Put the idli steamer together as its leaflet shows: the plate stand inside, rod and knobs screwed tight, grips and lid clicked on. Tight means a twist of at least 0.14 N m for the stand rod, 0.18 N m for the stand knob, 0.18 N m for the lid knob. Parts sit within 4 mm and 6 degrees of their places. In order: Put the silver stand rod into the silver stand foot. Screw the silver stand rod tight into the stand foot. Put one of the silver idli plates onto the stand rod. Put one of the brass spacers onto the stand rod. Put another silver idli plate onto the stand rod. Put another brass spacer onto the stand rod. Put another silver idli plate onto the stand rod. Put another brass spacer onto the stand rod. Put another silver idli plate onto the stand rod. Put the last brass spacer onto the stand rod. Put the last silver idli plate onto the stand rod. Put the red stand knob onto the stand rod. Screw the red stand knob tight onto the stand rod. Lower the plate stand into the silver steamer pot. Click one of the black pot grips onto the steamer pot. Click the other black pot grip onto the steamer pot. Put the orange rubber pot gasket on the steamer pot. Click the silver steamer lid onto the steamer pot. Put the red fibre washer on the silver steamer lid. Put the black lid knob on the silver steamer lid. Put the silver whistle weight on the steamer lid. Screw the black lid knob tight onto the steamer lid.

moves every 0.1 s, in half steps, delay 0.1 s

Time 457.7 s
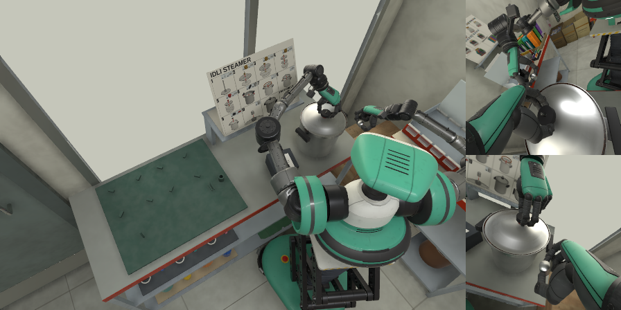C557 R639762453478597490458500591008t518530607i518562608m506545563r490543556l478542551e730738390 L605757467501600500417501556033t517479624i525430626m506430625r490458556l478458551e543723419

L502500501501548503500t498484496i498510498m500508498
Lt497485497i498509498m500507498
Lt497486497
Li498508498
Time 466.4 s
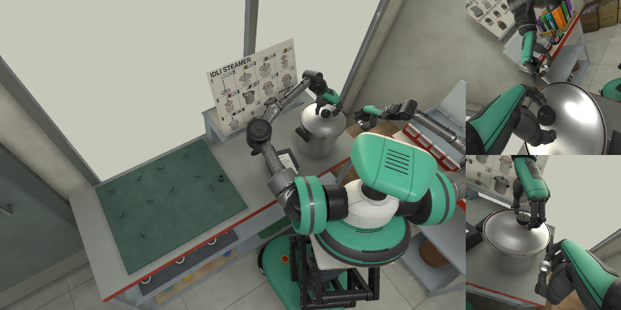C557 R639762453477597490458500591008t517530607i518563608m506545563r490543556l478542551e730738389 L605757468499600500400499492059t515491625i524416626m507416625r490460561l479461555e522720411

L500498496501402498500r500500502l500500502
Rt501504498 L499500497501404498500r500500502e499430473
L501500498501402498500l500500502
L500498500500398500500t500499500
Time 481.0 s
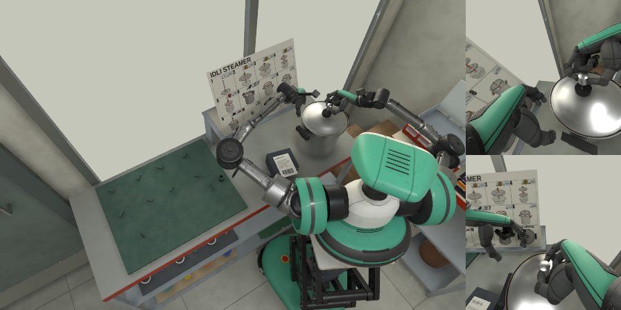C557 R603750467438578486474496596008t518530607i518562608m506545563r490543556l478542551e710745411 L575751470525596492469500405060t515491624i524416625m506416626r490460566l479461559e497718389

R500510500
R500510500
R502510501
R500508500
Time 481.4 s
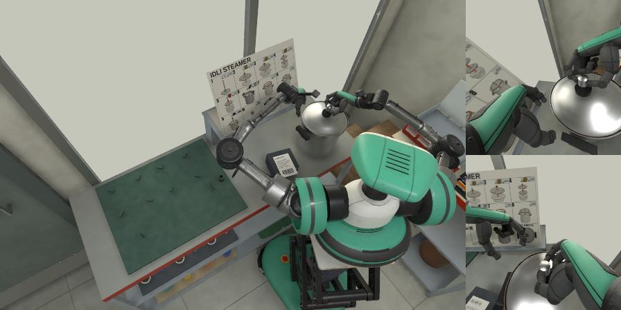C557 R603752467438577486473496596008t518530607i518562608m506545563r490543556l478542551e710746411 L575751470525596492469500405060t515491624i524416625m506416626r490460566l479461559e497718389

R500508500
R501508498
hold
hold
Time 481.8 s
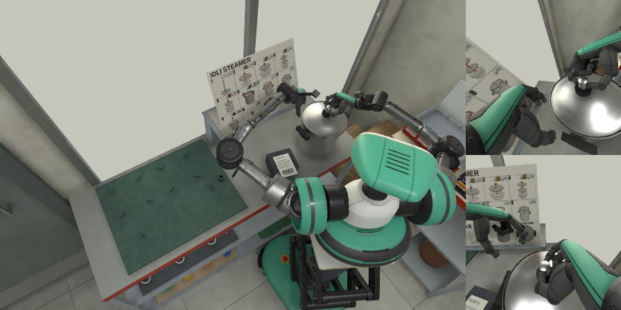C557 R603754467438578486473496596008t518530607i518562608m506545563r490543556l478542551e710747410 L575751470525596492469500405060t515491624i524416625m506416626r490460566l479461559e497718389

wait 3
R500504500
R500508500
R500510500
R500510500
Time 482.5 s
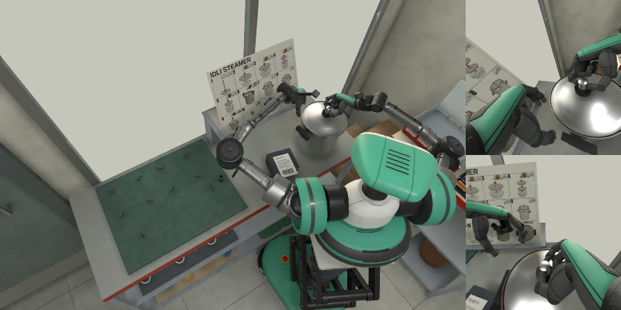C557 R603755467438577486473496596008t518530607i518562608m506545563r490543556l478542551e710748410 L575751470525596492469500405060t515491624i524416625m506416626r490460566l479461559e497718389

hold
hold
hold
Rt500502499i501497498
R500500500500498500500t500501500i500499500
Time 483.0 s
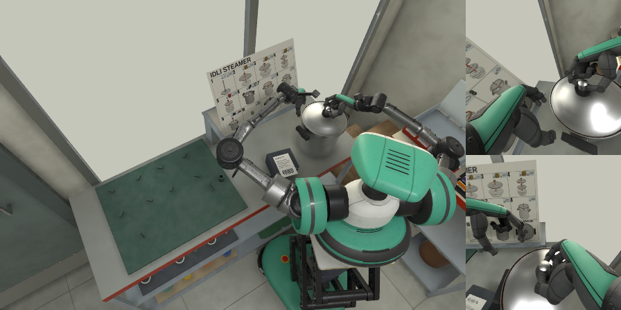C557 R603756467438578486473496596008t518530607i518563608m506545563r490543556l478542551e711748410 L575751470525596492469500405060t515491624i524416625m506416626r490460566l479461559e497718389

Rt500499500i500501500
R501500498500500500500t500498500i500502500
Rt500497500i500502500
R500496500t500497500i500503500
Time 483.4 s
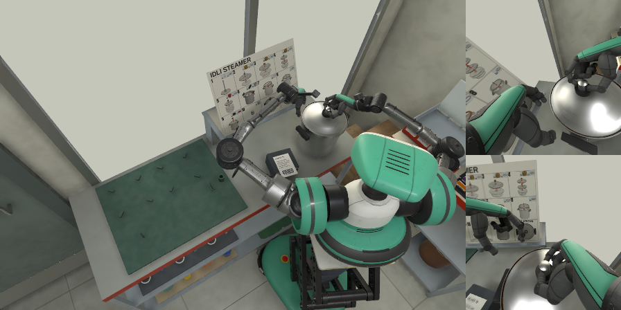C557 R603756467438578486473496596011t518528607i518565608m506545563r490543556l478542551e711748410 L575751470525596492469500405060t515491624i524416625m506416626r490460566l479461559e497718389

R502474501t499492500i499508500m500499504r500498504l501498502
R511452501t499491501i499510499m500500506l500499503
R538446498t499493500m500500506r500498507l500498506
R567452493m500500506
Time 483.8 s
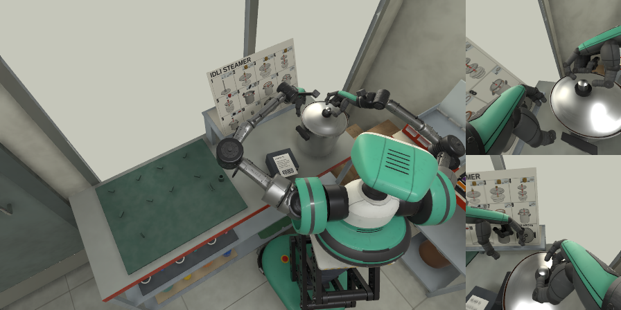C557 R606749467439578486473496596025t517519607i517574607m506544569r490541560l478540555e712745410 L575751470525596492469500405060t515491624i524416625m506416626r490460566l479461559e497718389

R578460492i499501500m500499505r500500504l500500503e549478461
R576470493r500500502l501500502
R557478495500500500500m500500502r500500502
R535488496
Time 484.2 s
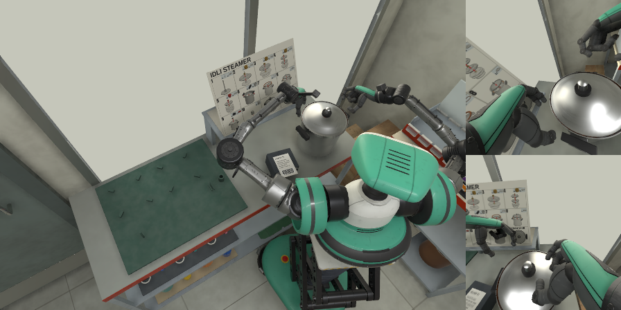C557 R621742466438578486473496596026t516518607i516575607m506543573r490541564l479540558e719742403 L575751470525596492469500405060t515491624i524416625m506416626r490460566l479461559e497718389

R516494499l500500501 L498500499
R504498500
hold
hold
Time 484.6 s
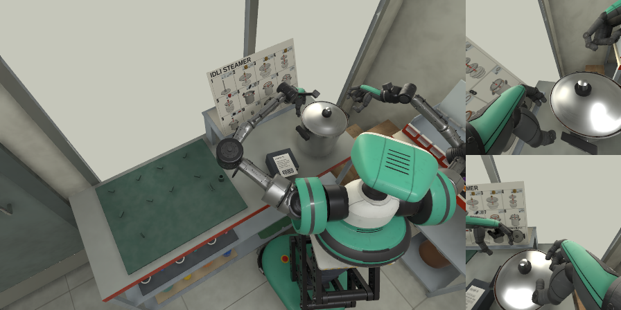C557 R624741466439578486473496596026t516518607i516576607m506544574r490541566l479539559e722741401 L575751469525596492469500405060t515491624i524416625m506416626r490460566l479461559e497718389

hold
hold
hold
hold
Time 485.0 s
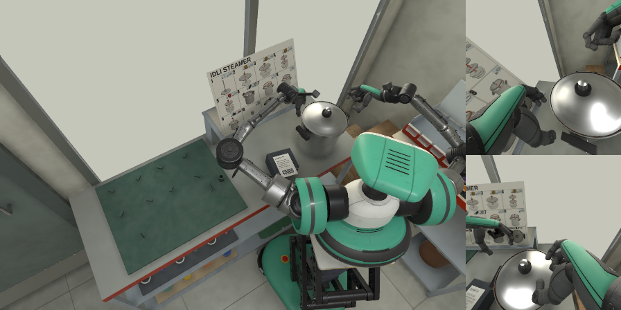C557 R624741466439578486473496596026t516518607i516576607m506544574r490541566l479539559e722741401 L575751469525596492469500405060t515491624i524416625m506416626r490460566l479461559e497718389

hold
hold
hold
hold
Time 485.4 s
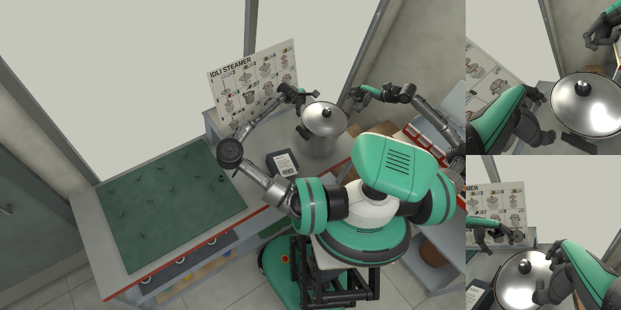C557 R624741466439578486473496596026t516518607i516576607m506544574r490541566l479539559e722741401 L575751469525596492469500405060t515491624i524416625m506416626r490460566l479461559e497718389

done
